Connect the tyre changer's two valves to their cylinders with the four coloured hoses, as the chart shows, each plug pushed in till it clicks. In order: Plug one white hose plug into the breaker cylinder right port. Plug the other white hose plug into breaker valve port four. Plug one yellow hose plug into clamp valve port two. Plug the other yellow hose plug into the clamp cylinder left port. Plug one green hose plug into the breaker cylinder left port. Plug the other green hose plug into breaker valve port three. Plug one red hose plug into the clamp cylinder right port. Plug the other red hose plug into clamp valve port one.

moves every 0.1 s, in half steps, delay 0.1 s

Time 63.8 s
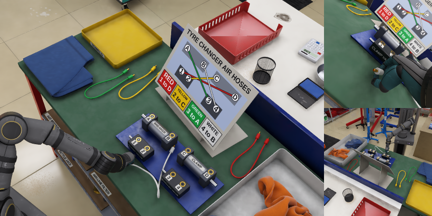C553 R479832423494600506575501566000t517535590i517542591m505538553e398743406

Rt497485500i498518501m500500506
Rm500499505
Rt499491501i497511501m500500507
R502492499i498504500m500499505
R502484499m500500502
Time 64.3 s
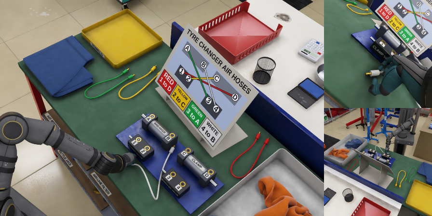C553 R479833423494600506575501566016t514520590i515560592m505537562e399744406

R502472499t500499500i499499500
R500464500i500499500m500500499
R502460499
R502456499
R500456500
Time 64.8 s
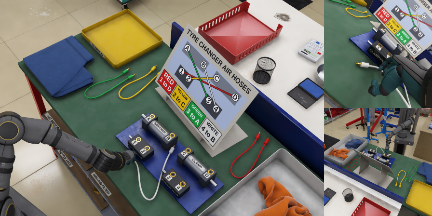C553 R479827423494600506575501566017t514519590i514560592m505537563e397742404

R500456500
R500462500
R500470500
hold
hold
